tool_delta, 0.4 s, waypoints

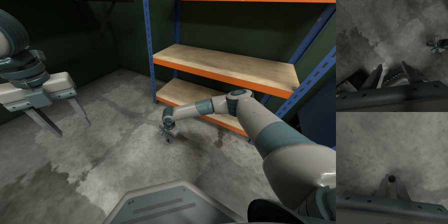R 7 728 458, 0 100 1, -75 -1 66, 25. L -304 304 240, -1 100 -1, 86 1 52, 70. Base. Head -12 44. Camera 771, 0 70 72, 100 0 0

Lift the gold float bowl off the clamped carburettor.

R519499411501501413491 L500500500500500500500 B500500500
